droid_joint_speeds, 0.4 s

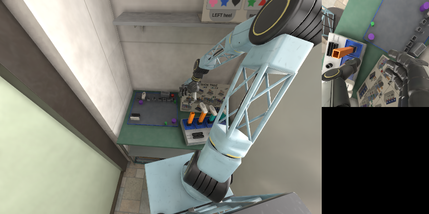R joints 46 28 30 115 -4 43 -26, 603 -159 284, 2 19 -98, 98 19 5, 73, tips 0 -54 176, 30 43 178, 0 42 178, -30 42 178. Torso joints 606. Base. Camera 15 187 952, 62 -14 -77, -22 -98 0

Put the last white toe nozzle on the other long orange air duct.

[-0.46, 0.34, 0.00, -0.33, -0.38, 0.03, 0.03, 0.68, 0.000, 0.034, 0.000, 0.000, -0.009, 0.000, 0.000, -0.009, 0.000, 0.000, -0.009, 0.000, 0.001, 0.000, 0.000, 0.000]
